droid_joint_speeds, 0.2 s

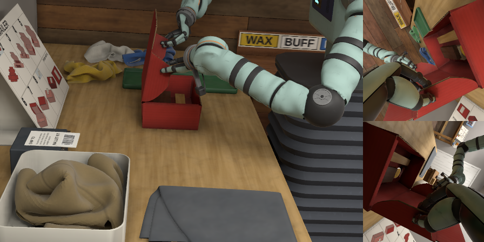R joints 64 73 -89 105 16 20 -30, 500 -174 174, 83 37 -42, -43 90 -4, 0, tips 14 32 104, 18 43 104, 7 43 105. L joints 27 39 -29 106 -110 48 53, 501 84 178, 82 -39 -41, 45 89 4, 0, tips 15 -32 104, 23 -42 104, 4 -43 103. Torso joints 313. Base. Camera 569 1490 645, -8 -91 -40, -100 5 7

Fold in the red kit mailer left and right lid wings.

[-0.55, -0.07, 0.67, 0.30, 0.47, -0.81, -0.12, 1.00, 0.000, 0.000, 0.000, 0.000, 0.000, 0.000, 0.000, 0.000, 0.000, -0.14, -0.16, -0.03, 0.25, -0.87, -0.23, 0.87, 1.00, 0.000, 0.000, 0.000, 0.000, 0.000, 0.000, 0.000, 0.000, 0.000, 0.000, 0.000, 0.000, 0.00]
